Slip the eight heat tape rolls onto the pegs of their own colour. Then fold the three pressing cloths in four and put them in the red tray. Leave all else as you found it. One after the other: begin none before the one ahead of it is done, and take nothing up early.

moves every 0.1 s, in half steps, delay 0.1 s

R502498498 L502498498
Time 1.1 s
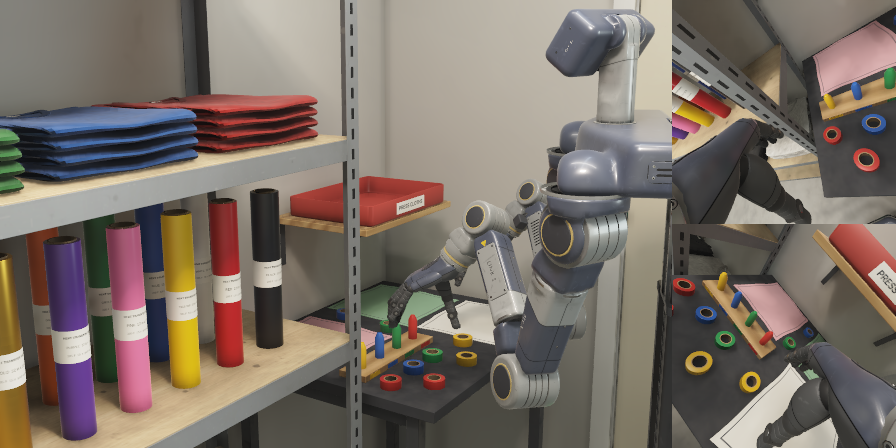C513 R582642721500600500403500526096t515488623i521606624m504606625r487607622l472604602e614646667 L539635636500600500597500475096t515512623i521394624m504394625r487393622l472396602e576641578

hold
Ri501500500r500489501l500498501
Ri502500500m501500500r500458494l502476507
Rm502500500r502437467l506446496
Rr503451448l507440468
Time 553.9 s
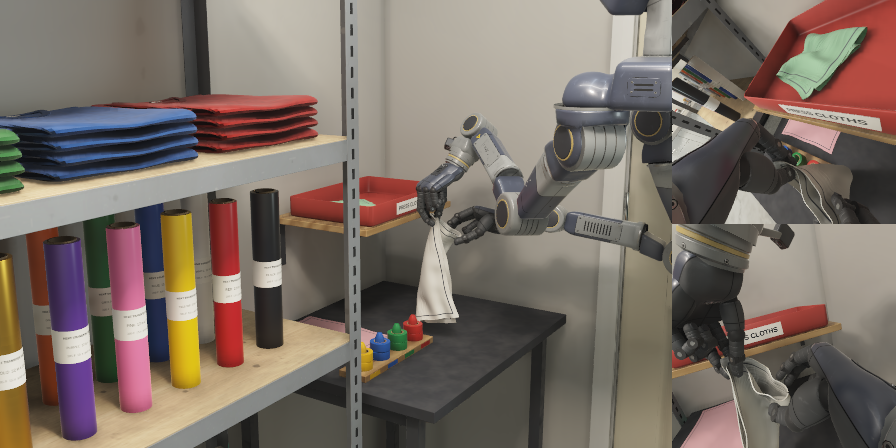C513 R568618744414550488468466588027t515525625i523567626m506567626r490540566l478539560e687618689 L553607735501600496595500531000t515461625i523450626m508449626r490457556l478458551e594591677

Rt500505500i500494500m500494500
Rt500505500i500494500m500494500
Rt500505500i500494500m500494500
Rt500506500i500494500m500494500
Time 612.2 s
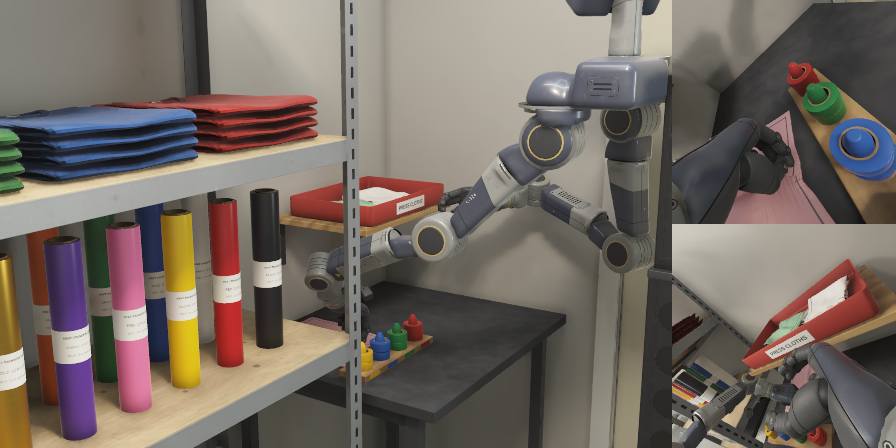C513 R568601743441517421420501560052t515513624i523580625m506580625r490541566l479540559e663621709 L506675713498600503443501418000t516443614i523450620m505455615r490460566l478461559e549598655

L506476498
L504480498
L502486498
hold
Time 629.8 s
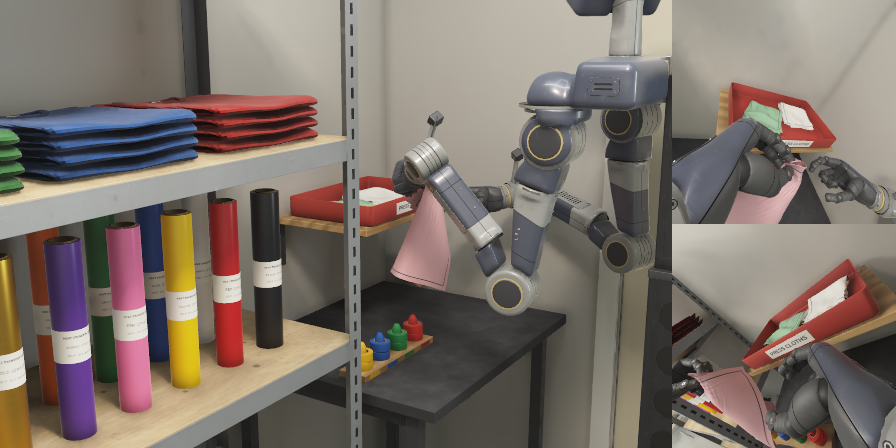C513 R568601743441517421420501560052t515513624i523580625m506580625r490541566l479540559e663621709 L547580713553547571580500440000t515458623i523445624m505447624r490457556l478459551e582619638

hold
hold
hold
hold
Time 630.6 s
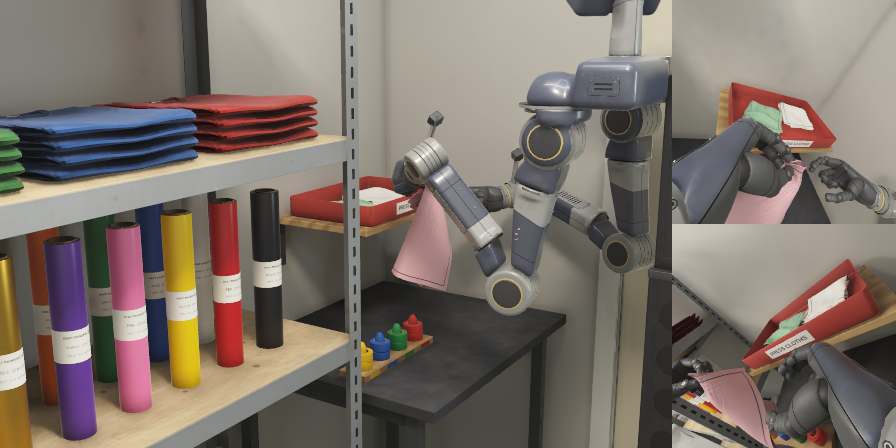C513 R568601743441517421420501560052t515513624i523580625m506580625r490541566l479540559e663621709 L547580713553547571580500440000t515458623i523445624m505447624r490457556l478459551e582619638

hold
hold
hold
hold
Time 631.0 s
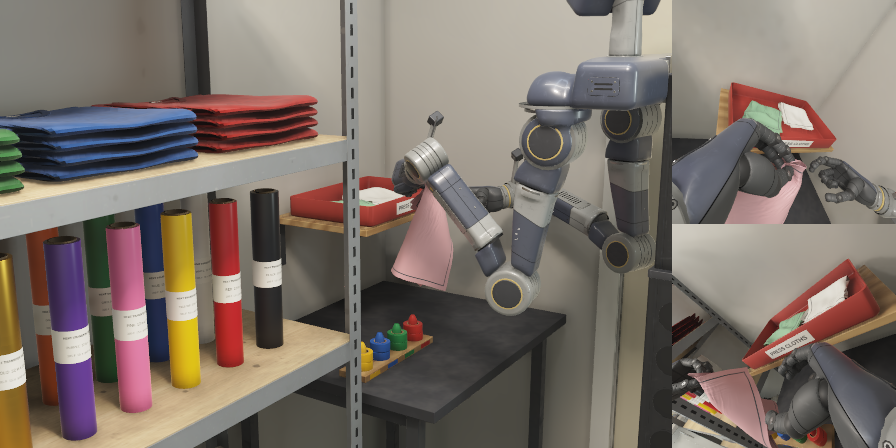C513 R568601743441517421420501560052t515513624i523580625m506580625r490541566l479540559e663621709 L547580713553547571580500440000t515458623i523445624m505447624r490457556l478459551e582619638

hold
hold
hold
hold
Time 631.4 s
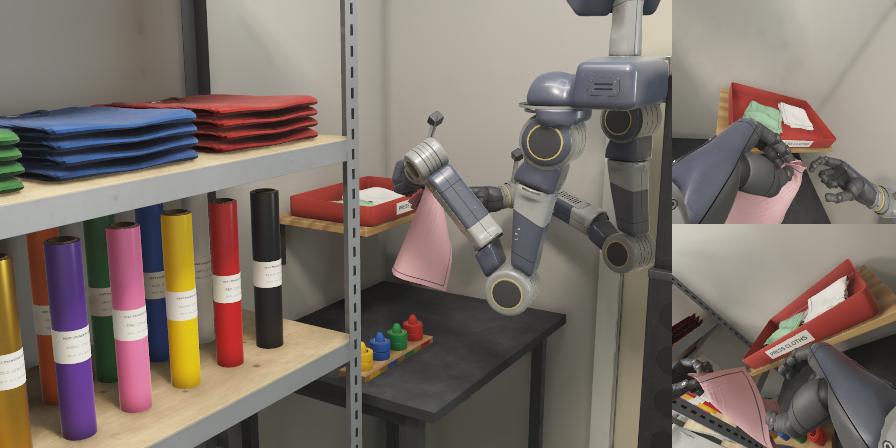C513 R568601743441517421420501560052t515513624i523580625m506580625r490541566l479540559e663621709 L547580713553547571580500440000t515458623i523445624m505447624r490457556l478459551e582619638

hold
hold
hold
hold
L502500498500508504500
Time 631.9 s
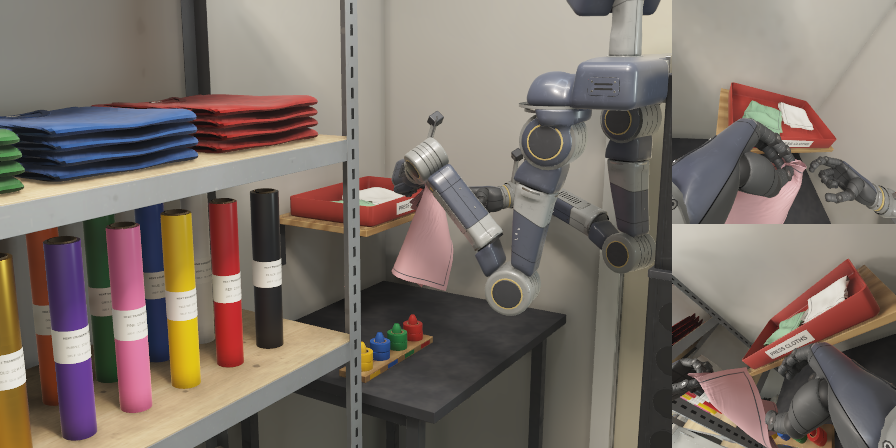C513 R568601743441517421420501560052t515513624i523580625m506580625r490541566l479540559e663621709 L547580713553547571580500440000t515458623i523445624m505447624r490457556l478459551e582619638

L502498498502514508500
L500498498507522510500
L502496500507528512500
L502496500507530514500
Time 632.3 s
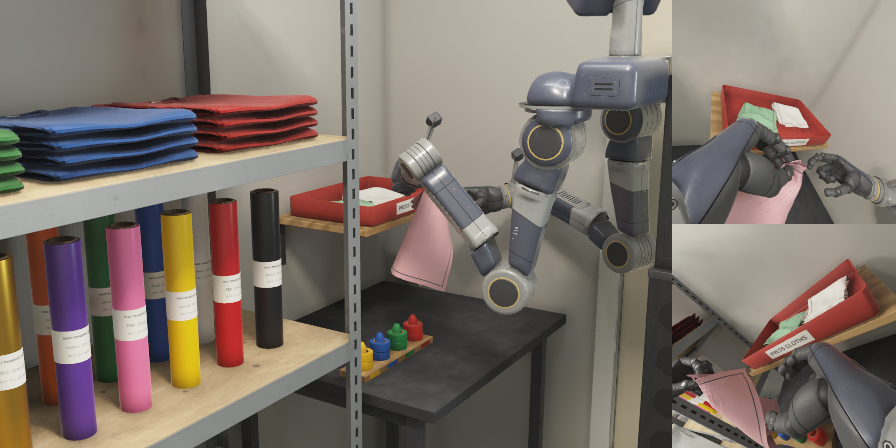C513 R568601743441517421420501560052t515513624i523580625m506580625r490541566l479540559e663621709 L548580712559548565571507430000t515458623i523445624m505447624r490457556l478459551e579618640

L502498500507530514500
L504498500507528512500
L504498500507528512500
L504498500507530514500
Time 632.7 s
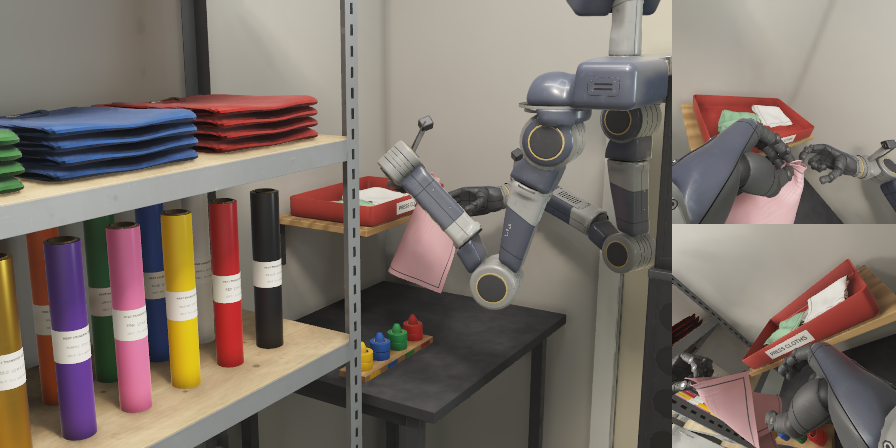C513 R568601743441517421420501560052t515513624i523580625m506580625r490541566l479540559e663621709 L548579712567551553553517417000t515458623i523445624m505447624r490457556l478459551e573616642

L504498502507530514500
L504500502507530514500
L504498502507530514500
L504496502507530514500
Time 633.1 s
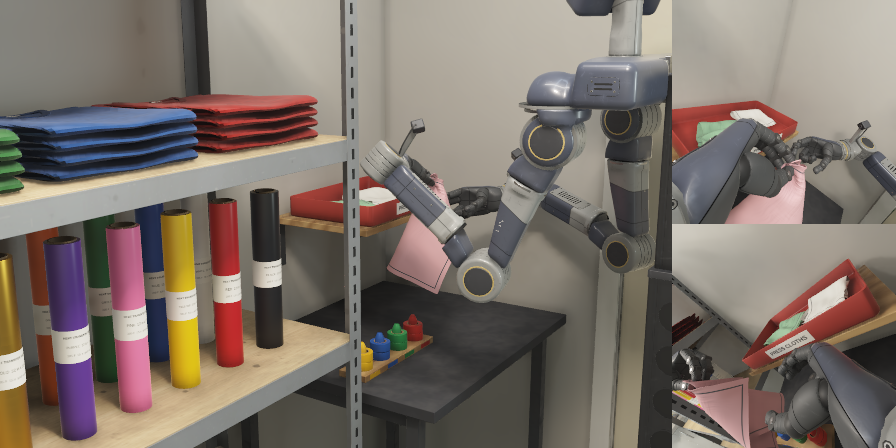C513 R568601743441517421420501560052t515513624i523580625m506580625r490541566l479540559e663621709 L549579712573556540531526408000t515458623i523445624m505447624r490457556l478459551e567613645

L504496502507530514500
L504498500507530512500e468482506
L504498500507528512500e464482496
L504498500507528514500e464480494
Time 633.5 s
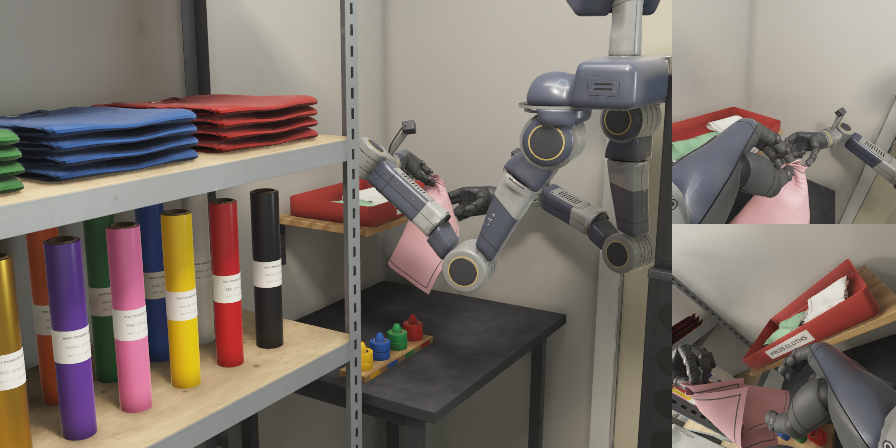C513 R568601743441517421420501560052t515513624i523580625m506580625r490541566l479540559e663621709 L549579712575561526507532406000t515458623i523445624m505447624r490457556l478459551e560609646

L506498500507528514500e464478494
L504500500507526512500e466478494
L504500500507524510500e468478494
L504498500504518508500
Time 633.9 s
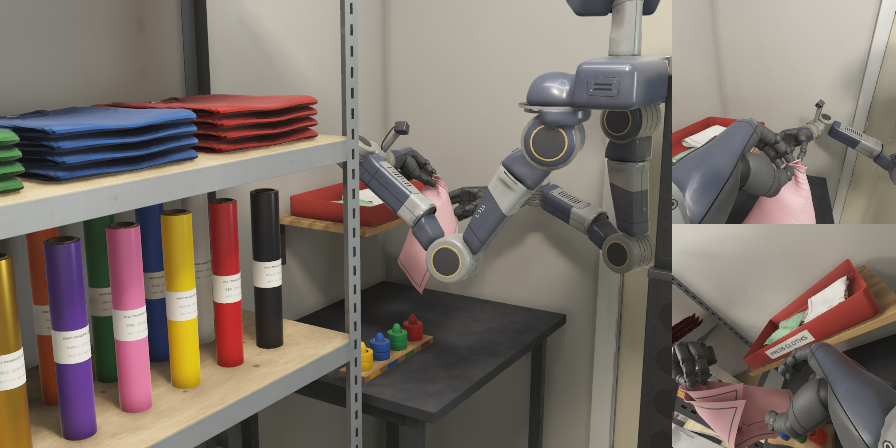C513 R568601743441517421420501560052t515513624i523580625m506580625r490541566l479540559e663621709 L550580712573567515485537408000t515458623i523445624m505447624r490457556l478459551e552604645

L502496500502512506500e482484497
hold
L502498498
hold
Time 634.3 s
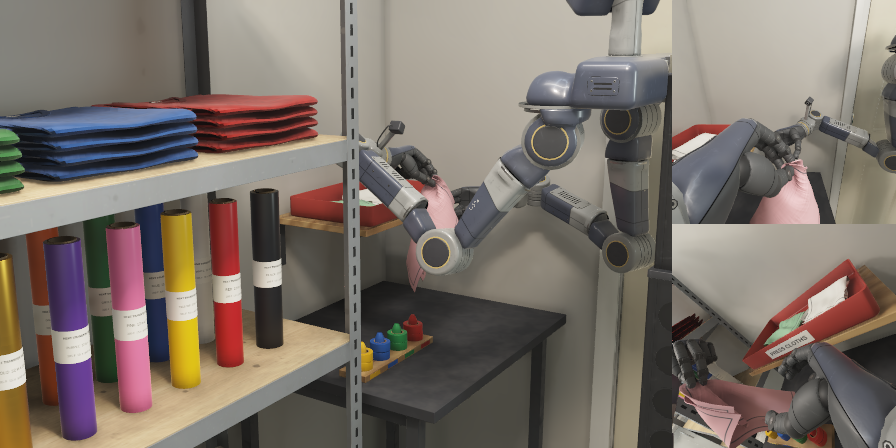C513 R568601743441517421420501560052t515513624i523580625m506580625r490541566l479540559e663621709 L550579712572569510476538410000t515458623i523445624m505447624r490457556l478459551e550602645

hold
hold
L502500500500502500500
hold
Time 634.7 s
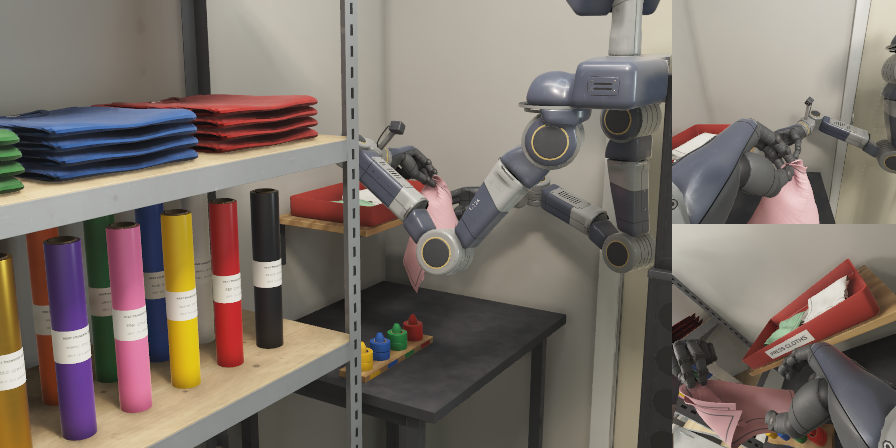C513 R568601743441517421420501560052t515513624i523580625m506580625r490541566l479540559e663621709 L550579712572569510476538410000t515458623i523445624m505447624r490457556l478459551e550602645

L502498498
hold
hold
hold
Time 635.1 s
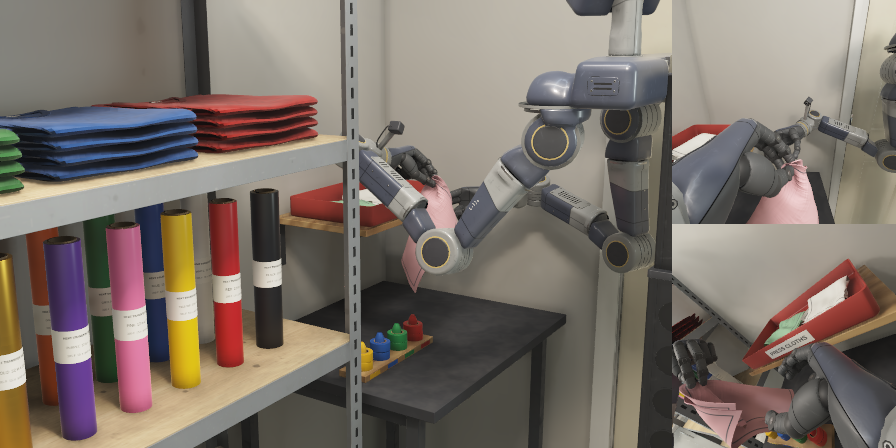C513 R568601743441517421420501560052t515513624i523580625m506580625r490541566l479540559e663621709 L550579712572569509476538411000t515458623i523445624m505447624r490457556l478459551e550602645

hold
hold
hold
hold
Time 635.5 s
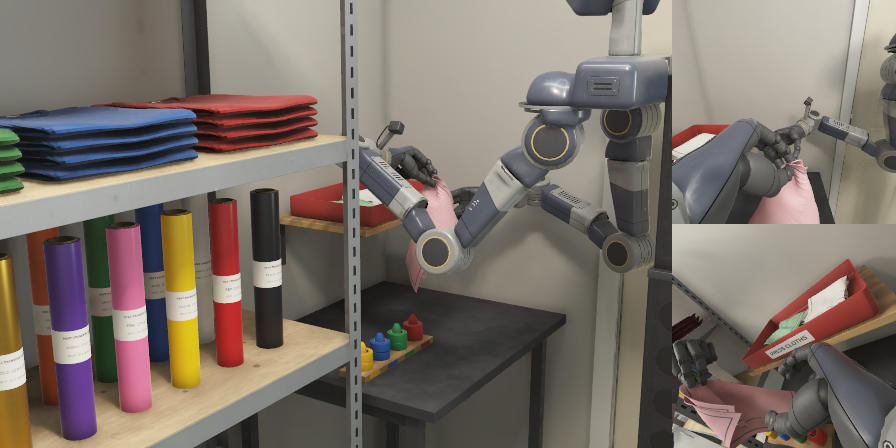C513 R568601743441517421420501560052t515513624i523580625m506580625r490541566l479540559e663621709 L550579712572569509476538411000t515458623i523445624m505447624r490457556l478459551e550602645

hold
hold
hold
hold
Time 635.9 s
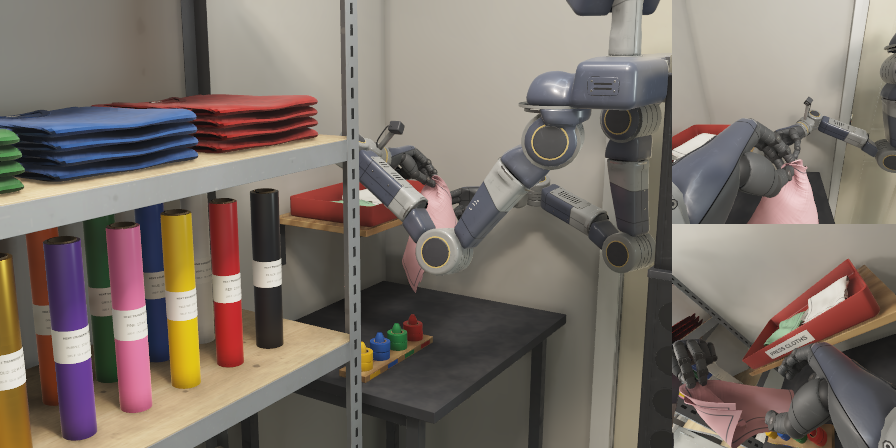C513 R568601743441517421420501560052t515513624i523580625m506580625r490541566l479540559e663621709 L550579712572569509476538411000t515458623i523445624m505447624r490457556l478459551e550602645

hold
hold
hold
hold
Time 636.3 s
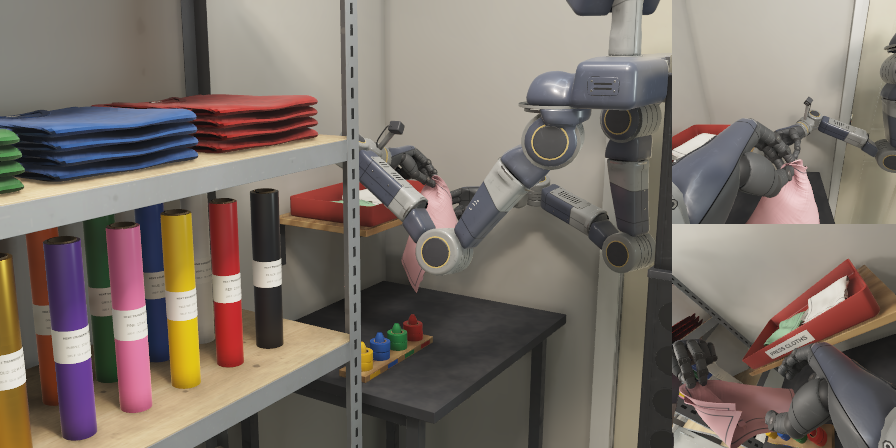C513 R568601743441517421420501560052t515513624i523580625m506580625r490541566l479540559e663621709 L550579712572569509476538411000t515458623i523445624m505447624r490457556l478459551e550602645

hold
hold
hold
hold
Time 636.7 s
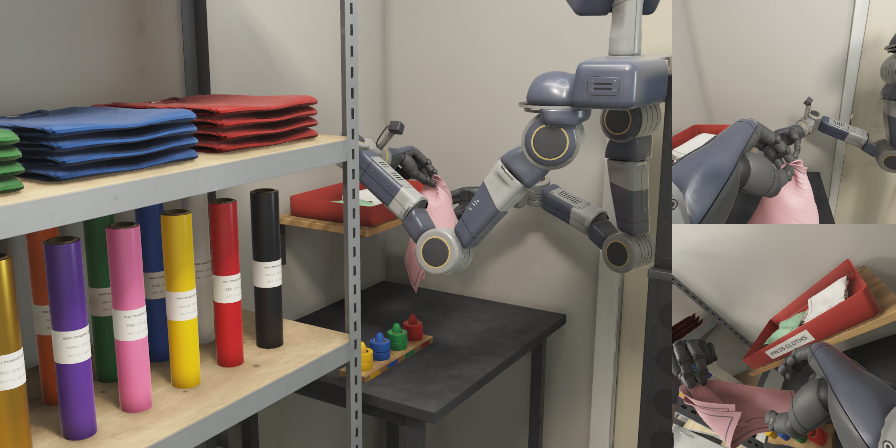C513 R568601743441517421420501560052t515513624i523580625m506580625r490541566l479540559e663621709 L550579712572569509476538411000t515458623i523445624m505447624r490457556l478459551e550602645

hold
hold
hold
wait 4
R502498496498496500500t500503500i500498500m500497500
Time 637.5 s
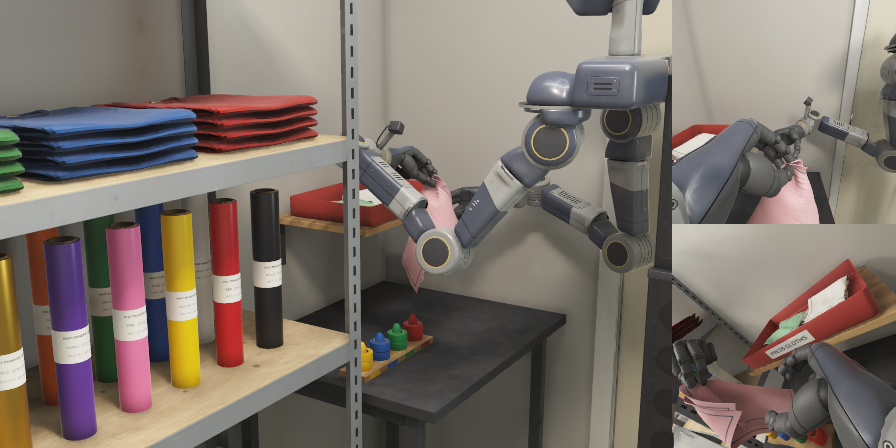C513 R568601743441517421420501560052t515513624i523580625m506580625r490541566l479540559e663621709 L550579712572569509476538411000t515458623i523445624m505447624r490457556l478459551e550602645

R500496492494490498500t500506500i500495500m500495500
R495496488492486496500m500495500
R493494486492484496500t500502500i500499500m500499500
R493494484490482495500t500509499i500496499m500496499r500500498l500500499
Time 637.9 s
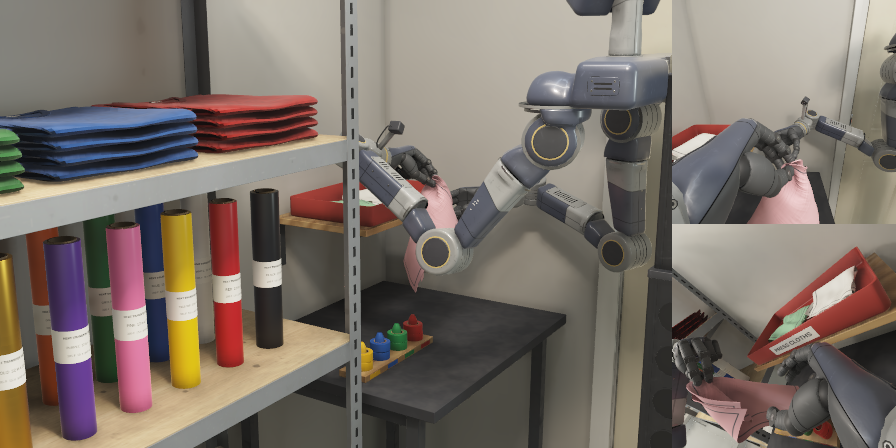C513 R567600741449514415415505552042t515518624i523576625m506575625r490541566l479540559e660621712 L550579712572569509476538411000t515458623i523445624m505447624r490457556l478459551e550602645

R495496484490480495500t500502500i500498500m500498500r500500499l500499500
R495498484490482495500t501509499i500494500m500494499r500500498l500500499
R493498484490482495500t500497500i500501500m500501500r500500501l500500501
R493498484490482495500
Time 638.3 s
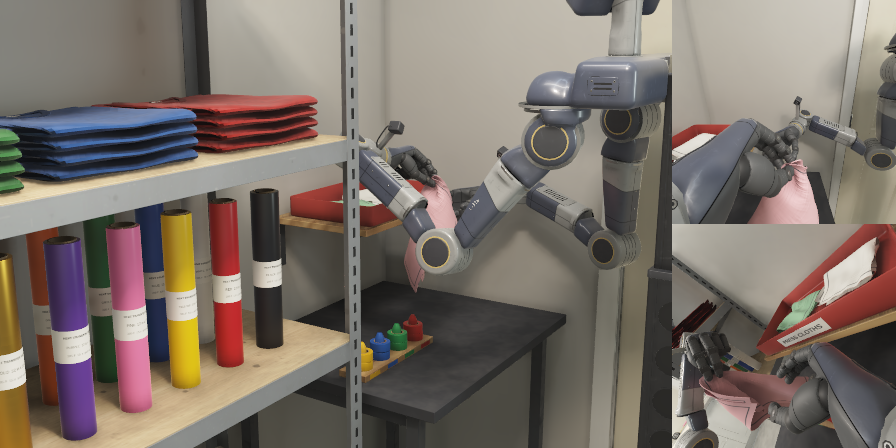C513 R566599738462508408409513539031t516525624i523572625m506571625r490540565l479539559e655621717 L550579712572569509476538411000t515458623i523445624m505447624r490457556l478459551e550602645

R495498486490482495500
R495498486490482495500t500497501
R493496484490482495500
R493496484490482497500
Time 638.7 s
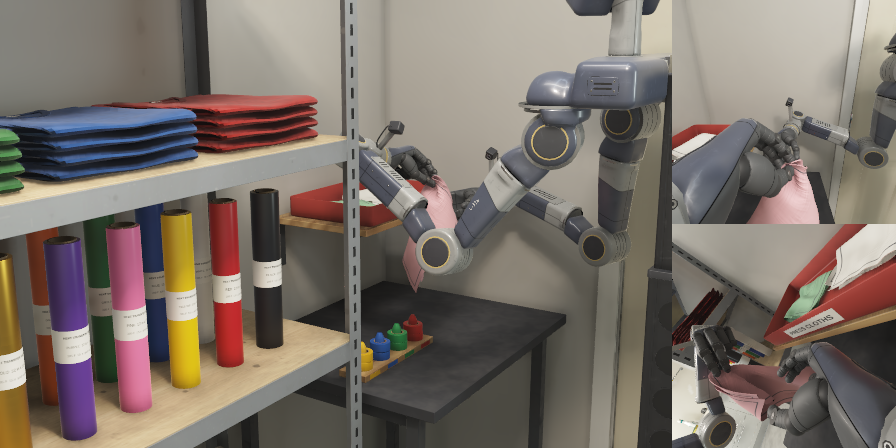C513 R565599734475502403405519525040t515519624i523575625m506574625r490540566l478539560e651620722 L550579712572569509476538411000t515458623i523445624m505447624r490457556l478459551e550602645

R495496484490482497500
R495496484490482495500
R493496480492482495500
R494496470492484495500
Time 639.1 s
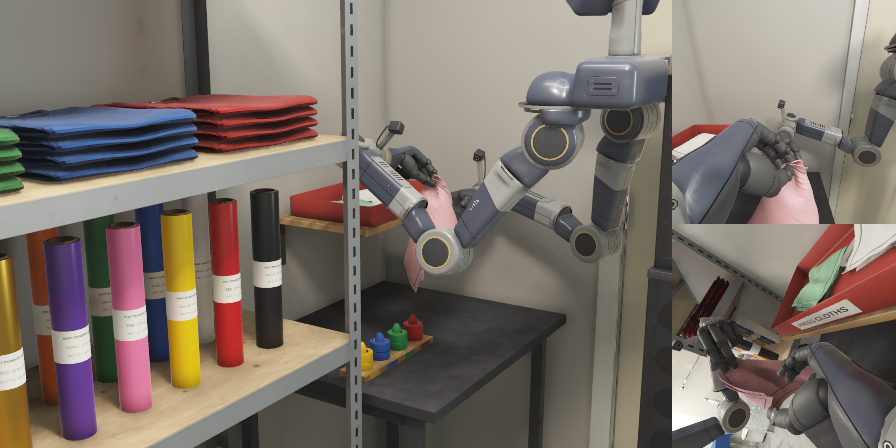C513 R564598731489495401403524510040t515519625i523575625m506574625r490540566l478539560e647619726 L550579712572569509476538411000t515458623i523445624m505447624r490457556l478459551e550602645

R494496460492488496500
R497496454496492498500
R501494454
R502494462
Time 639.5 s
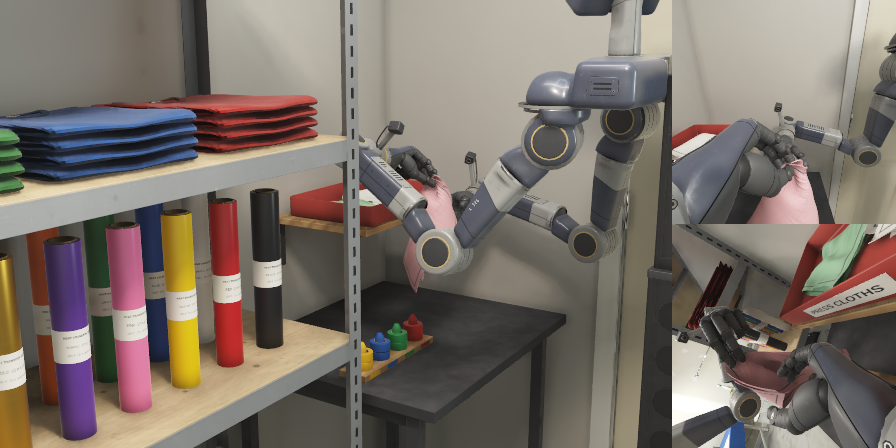C513 R563597722495491401403526503040t515519625i523575625m506574625r490540566l478539560e648619724 L550579712572569509476538411000t515458623i523445624m505447624r490457556l478459551e550602645

R500498472
R501500486
hold
R502498500
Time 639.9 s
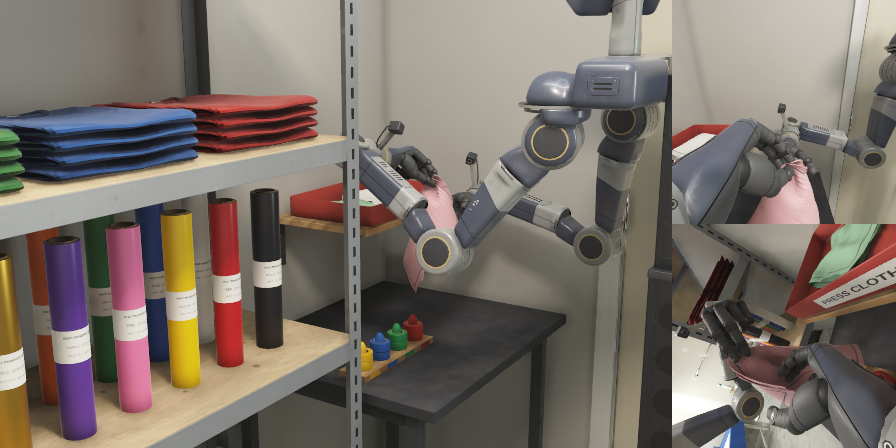C513 R562597718495491401403526503040t515519625i523575625m506574625r490540566l478539560e649619722 L550579712572569509476538411000t515458623i523445624m505447624r490457556l478459551e550602645

hold
hold
hold
hold
hold
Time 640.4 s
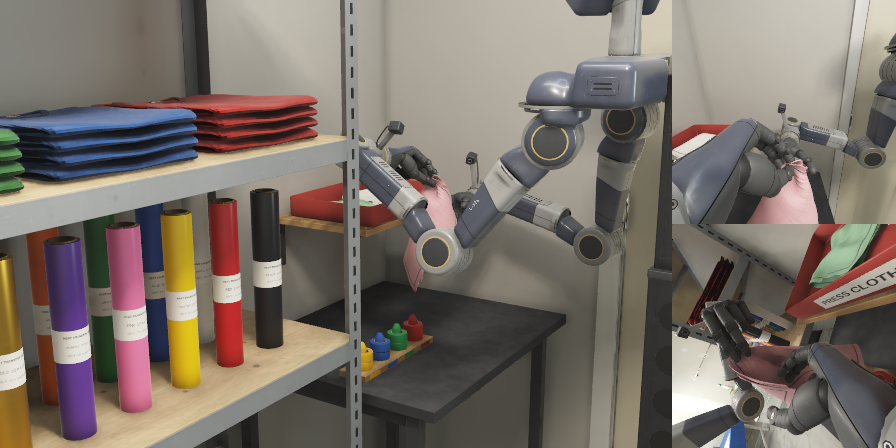C513 R562597718495491401403526503040t515519625i523575625m506574625r490540566l478539560e649619722 L550579712572569509476538411000t515458623i523445624m505447624r490457556l478459551e550602645

hold
hold
hold
Rt500506500i500496501m500496501
hold
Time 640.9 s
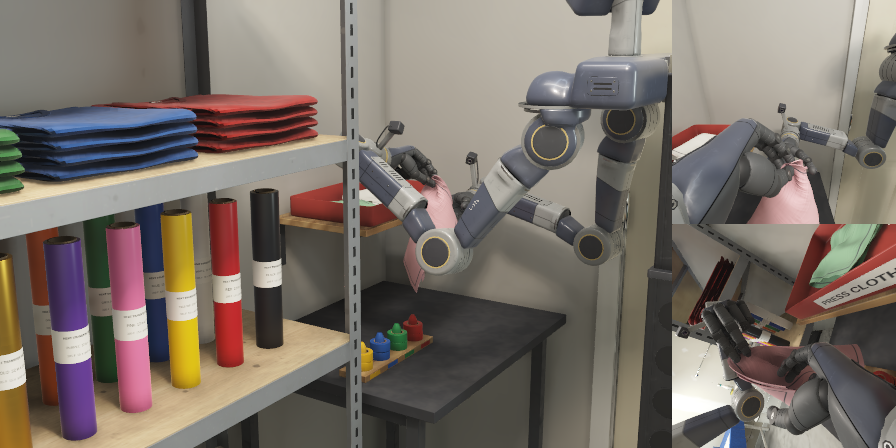C513 R562597718495491401403526503040t515519625i523574625m506574625r490540566l478539560e649619722 L550579712572569509476538411000t515458623i523445624m505447624r490457556l478459551e550602645

Rt500506500i500495500m500495500
Rt500505500i500493500m500494500
Rt500505500i500494500m500494500
Rt500505500i500494500m500494500
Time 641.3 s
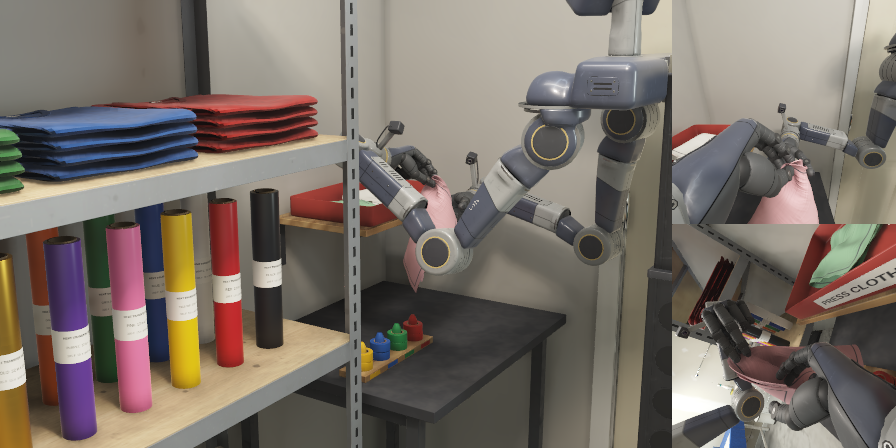C513 R562597718495491401403526503025t515527625i523567626m506567626r490540566l478539560e649619722 L550579712572569509476538411000t515458623i523445624m505447624r490457556l478459551e550602645

Rt500505500i500494500m500494500
Rt500505500i500494500m500494500
Rt500505500i500494500m500494500
Rt500505500i500493500m500494500
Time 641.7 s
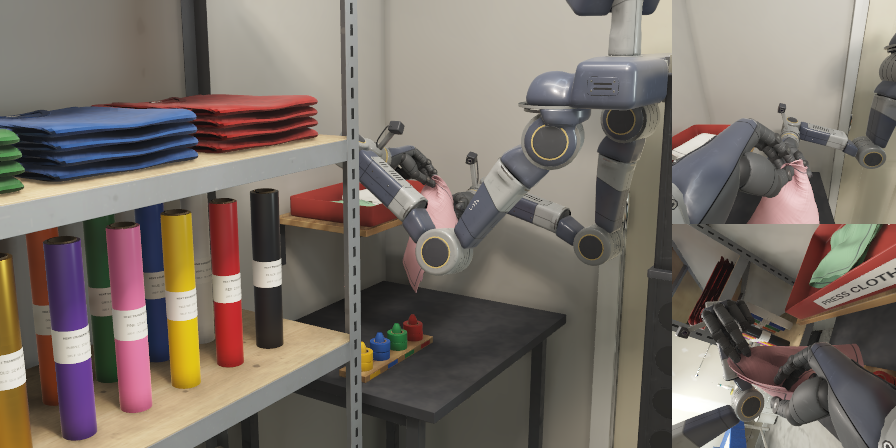C513 R562597718495491401403526503011t515533625i524560626m506559626r490540566l478539560e649619722 L550579712572569509476538411000t515458623i523445624m505447624r490457556l478459551e550602645

Rt500505500i500493500m500494500
Rt499506499i500493499m500494499
Rt499506499i500493498m500494499
Ri500494498m500493499
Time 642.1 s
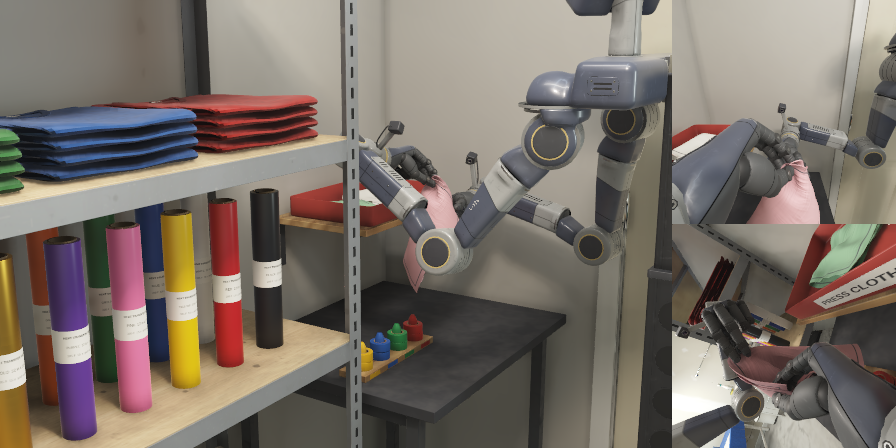C513 R562597718495491401403526503000t515537625i524552626m506553626r490540566l478539560e649619722 L550579712572569509476538411000t515458623i523445624m505447624r490457556l478459551e550602645

Rt500505498i499497499m500497498
Rt501515495i497493498m499493496r500500498l500500498
Rt502524491i496490496m498489494r500500497l501500497
Rt503527489i496487495m498487493r500500497
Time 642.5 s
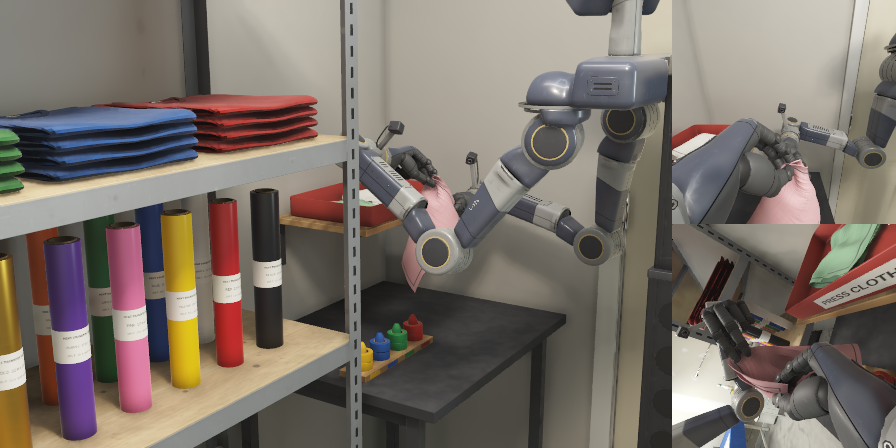C513 R562597718495491401403526503000t515537625i524550626m507552626r490540565l478539559e649619722 L550579712572569509476538411000t515458623i523445624m505447624r490457556l478459551e550602645

Rr500500497l501501497
Rr500500497
Rr500500497l500500498
Rr500500497l500500498
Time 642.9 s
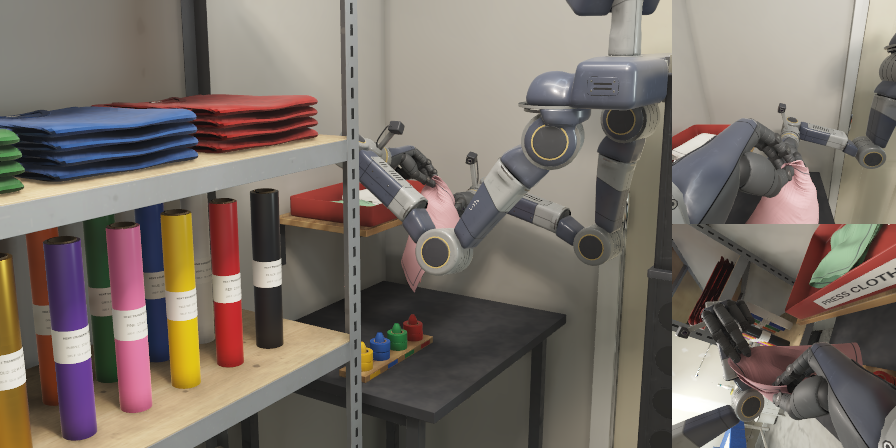C513 R562597718495491401403526503000t514538625i523549625m504550626r490540561l479540555e649619722 L550579712572569509476538411000t515458623i523445624m505447624r490457556l478459551e550602645

Rl500500498
Rr500501497l500501498
Rl500501498
hold
